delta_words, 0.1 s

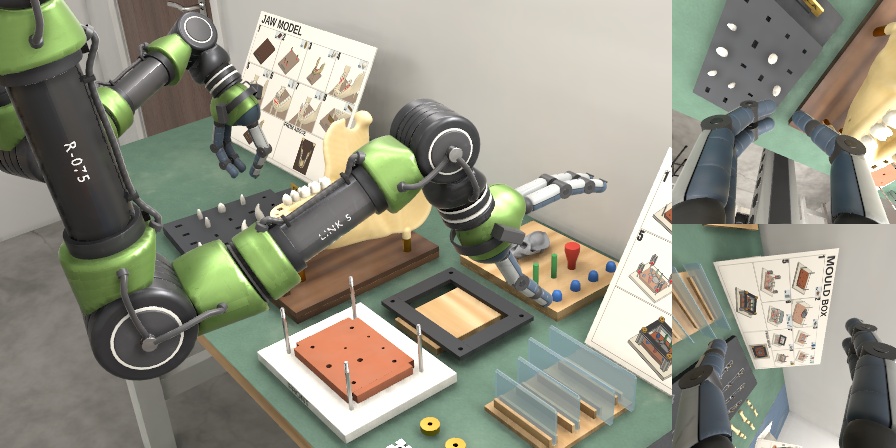R 216 548 883, 81 48 34, 41 -87 27, 126, tips 0 -75 146, 12 74 147, -12 74 147. L -223 652 1378, 0 100 0, 87 -1 -49, 18, tips 0 18 146, 12 -17 146, -12 -17 146. Base. Camera 809, -5 49 87, 100 10 0

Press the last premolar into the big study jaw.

R right 0t500500500i500500500m500500500 L left 35 down 27 away 46 cw 3 open 1t500500500i500500500m500500500 B500500500
